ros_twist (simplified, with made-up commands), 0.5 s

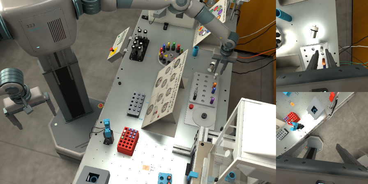R 494 -170 1304, 0 0 -100, 0 -100 0, 128. L 455 840 997, 0 -1 -100, 67 74 -1, 29. Base. Camera 1128 -26 2254, -50 24 -83, 44 90 0

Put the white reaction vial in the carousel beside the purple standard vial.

right_twist: {linear: {x: -0.001, y: 0.000, z: 0.000}, angular: {x: 0.00, y: 0.00, z: 0.00}}
right_gripper: {position: 0.128}
left_twist: {linear: {x: -0.001, y: 0.000, z: -0.006}, angular: {x: 0.00, y: 0.00, z: 0.00}}
left_gripper: {position: 0.029}
cmd_vel: {linear: {x: 0.000, y: 0.000}, angular: {z: 0.000}}
